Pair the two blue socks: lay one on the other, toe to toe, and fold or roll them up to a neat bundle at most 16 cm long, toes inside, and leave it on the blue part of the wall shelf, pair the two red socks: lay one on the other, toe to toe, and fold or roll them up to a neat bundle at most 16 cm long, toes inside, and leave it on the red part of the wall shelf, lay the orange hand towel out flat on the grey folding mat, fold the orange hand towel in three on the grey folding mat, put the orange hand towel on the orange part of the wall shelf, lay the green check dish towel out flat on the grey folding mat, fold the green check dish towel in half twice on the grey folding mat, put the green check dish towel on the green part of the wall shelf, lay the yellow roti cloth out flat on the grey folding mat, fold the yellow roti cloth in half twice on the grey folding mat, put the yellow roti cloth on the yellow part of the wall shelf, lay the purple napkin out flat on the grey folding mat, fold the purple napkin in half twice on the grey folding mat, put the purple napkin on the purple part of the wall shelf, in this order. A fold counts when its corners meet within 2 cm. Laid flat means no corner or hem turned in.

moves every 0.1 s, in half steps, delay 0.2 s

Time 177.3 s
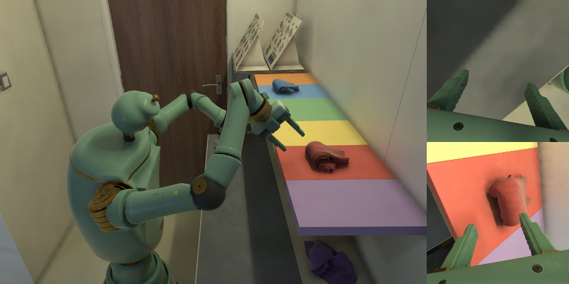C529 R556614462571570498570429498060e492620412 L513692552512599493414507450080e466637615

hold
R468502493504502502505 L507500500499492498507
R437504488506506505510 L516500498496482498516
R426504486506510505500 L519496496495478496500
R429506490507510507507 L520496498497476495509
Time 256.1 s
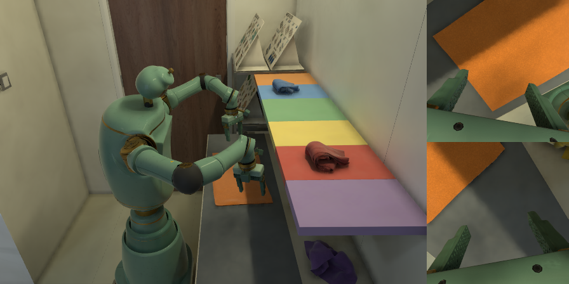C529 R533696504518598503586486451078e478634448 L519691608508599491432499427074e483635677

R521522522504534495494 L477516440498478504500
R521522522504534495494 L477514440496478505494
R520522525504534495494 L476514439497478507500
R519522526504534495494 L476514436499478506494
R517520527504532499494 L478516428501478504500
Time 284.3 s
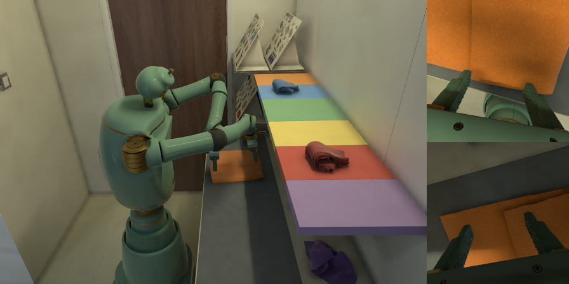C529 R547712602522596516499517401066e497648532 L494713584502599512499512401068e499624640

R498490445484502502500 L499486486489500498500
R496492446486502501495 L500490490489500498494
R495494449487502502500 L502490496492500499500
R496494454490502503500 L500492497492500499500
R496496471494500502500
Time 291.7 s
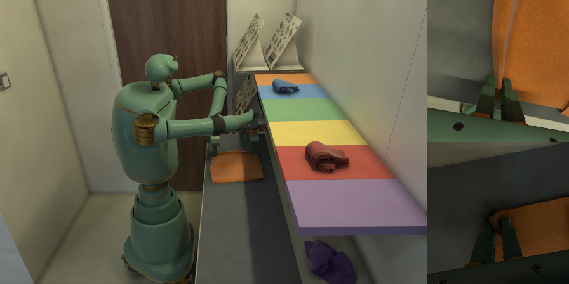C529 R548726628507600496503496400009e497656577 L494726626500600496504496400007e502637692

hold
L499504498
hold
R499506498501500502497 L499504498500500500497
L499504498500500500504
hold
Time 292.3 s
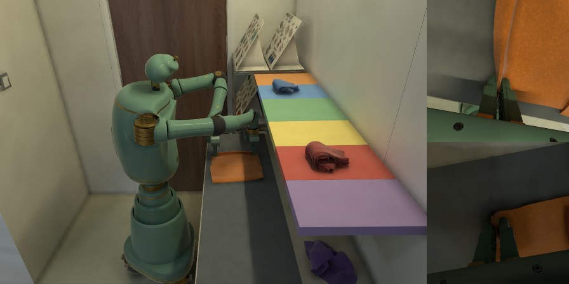C529 R548726628507600496503495400006e497656577 L494726626500600496504496400004e502637692

R500508500
hold
R500506500500500500504
hold
hold
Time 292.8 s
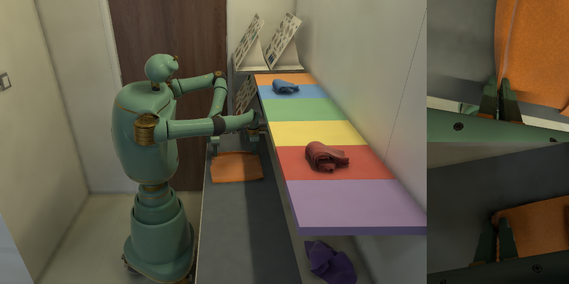C529 R548725628507600496503496400006e497656578 L494726626500600496504496400005e502637692

R499496498503500498500 L500494500503502500500
R497486500506500495500 L500482500507502500500
R499476498508500494500 L499474498509502499500
R499470496508500494504 L499468496509500499500
R501466492509500491500 L500468493509500499500
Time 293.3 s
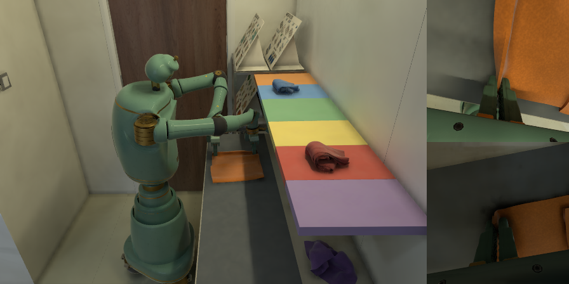C529 R548724628509600499503498400005e499653572 L495723626500600499503499400005e502633689

R502468489509502491500 L500472490509502499500
R502470486509502491500 L502472486509502499500
R501472484509500491500 L504470485508502497500
R502476486509500491500 L501474484508502497500
R502482489507500493500 L499478486506500498500
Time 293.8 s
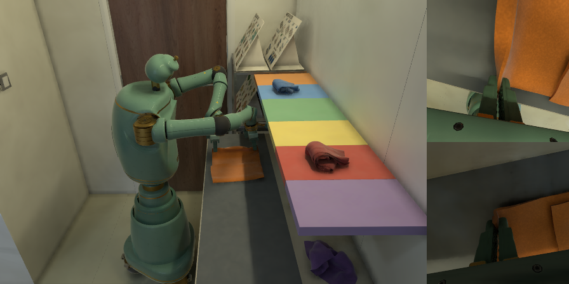C529 R549715625518598506502506400005e502646560 L495715624502600507502507400004e501625682

R500490493 L500488493504500499500
R499496498
L498500501
hold
hold
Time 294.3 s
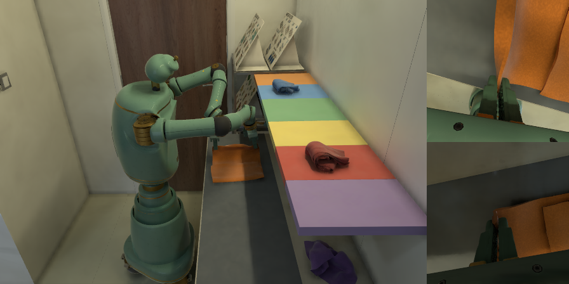C529 R549712623522597510503510400005e502645556 L495711621503599510502510401004e501622678

hold
B500497500
B500487500
R500500497502502499500 B500474500
B501463501
R498498494 B501454501
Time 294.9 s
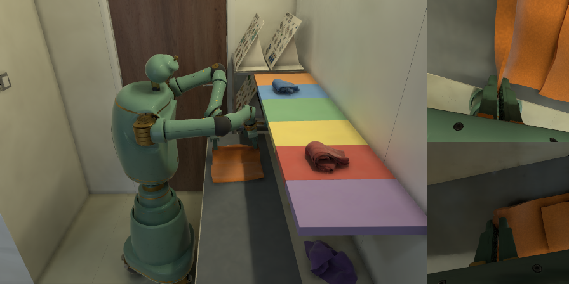C529 R549712618522597509502509400005e502645550 L495711616503599510502510400004e500622673

B501449501
B501448501
B501450500
B500458500
B500468501
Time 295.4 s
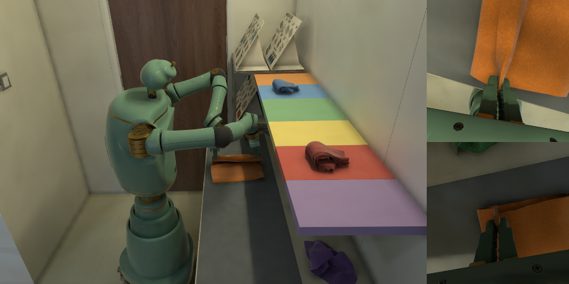C529 R549712593522597510502510401005e502645523 L495711591503599510502510401004e500622646

B501481500
hold
R501500504
hold
hold
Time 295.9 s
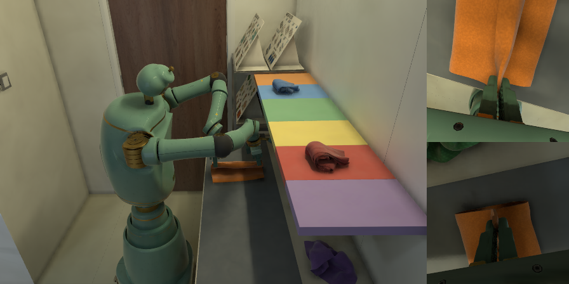C529 R549712581522597510502510401005e502645514 L495711579503599510502510401004e500622637

hold
hold
hold
hold
hold
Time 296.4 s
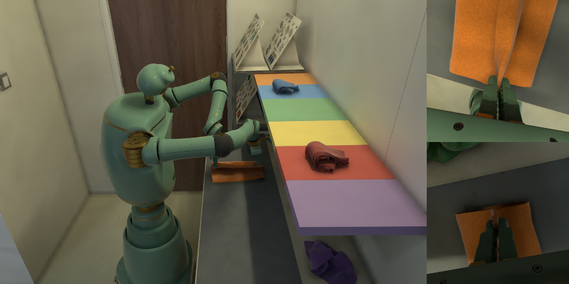C529 R549712581522597510502510401005e502645514 L495711580503599510502510401004e500622637

R499502498510498500500 L499502498510500500500
R499506498523498501500 L498506497523500501500
R499510496530498501500 L499510491530500501500
R499510496533496501500 L499510491532500499500
R499508496533496501500 L501510494534500500500
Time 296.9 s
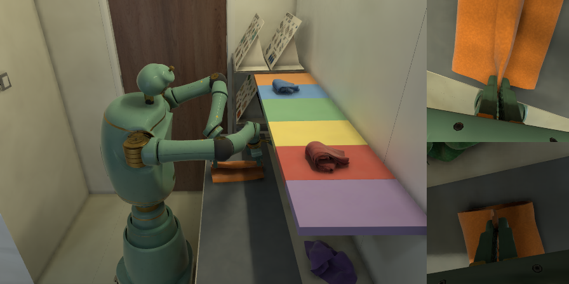C529 R549713581522595524503523403004e502648506 L495713579503597524502524403004e500621626

R498508497536496502500 L501510494534498500500
R498510497536496502500e494528465 L500510493534498500500e488524422
R499508496536496502500e482548451 L500508493534500500500e490538431
R499506498534496500500 L498508494534500500500e488542435
R499508496534496500500 L500508493533500501500e487544441
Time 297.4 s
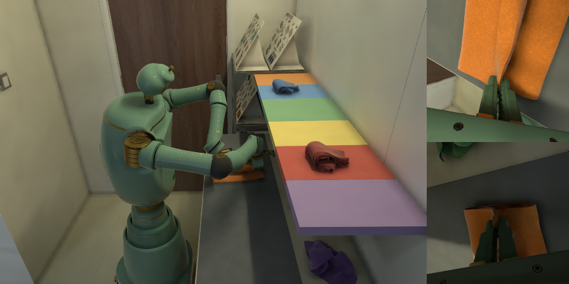C529 R549716580519583553507553415004e499659491 L495715577502584554503554416004e497626605

R499502496530496501500 L500504493530500501500e485542449
R497502495524498500500 L498504494524500500500e489542464
R497502500514500499500 L498502497514502499500
R498502501506500501500
hold
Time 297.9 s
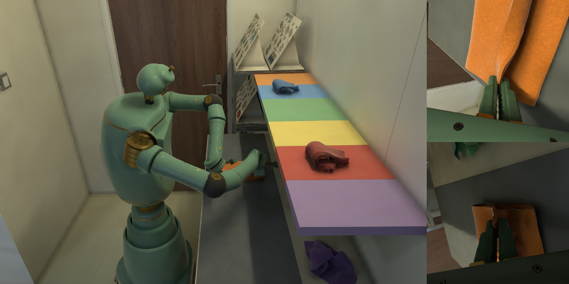C529 R549717579517567572508572431004e494671484 L495717575502569573502573431004e494636593

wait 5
R498498501
hold
hold
R498494497497500500514 L499494498494500499514e510502517
R500490493493500500512 L499490496487498499512
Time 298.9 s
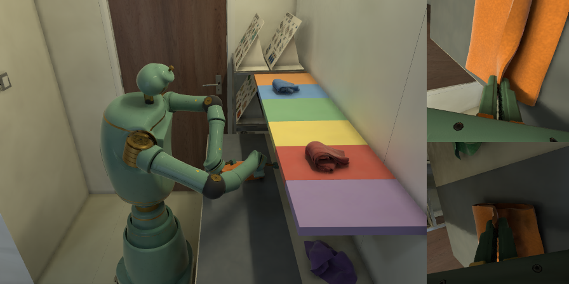C529 R549717579517567572508572431004e494671484 L495717575502569573502573431004e494636593

R501492484490500500500 L499490488483498500500e518504532
R499494478490500500500 L498492480483500500500
R500496473487502499500 L497496475481500501500
R499496468484502499500 L499496471478500501500
R498496467483502497500 L498498470477500499500
